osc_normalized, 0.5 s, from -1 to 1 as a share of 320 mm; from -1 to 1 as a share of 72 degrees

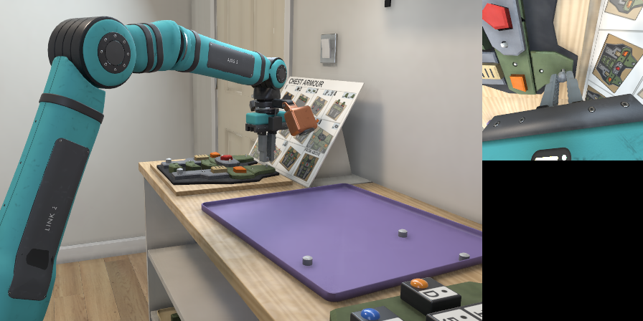R 628 567 64, 0 0 -100, 88 47 0, 15. Base. Camera 372 -739 333, 14 97 -21, 99 -14 0

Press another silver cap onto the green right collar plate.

[0.003, 0.006, -0.030, 0.000, 0.000, 0.000, 0.88, 0.000, 0.000, 0.000]
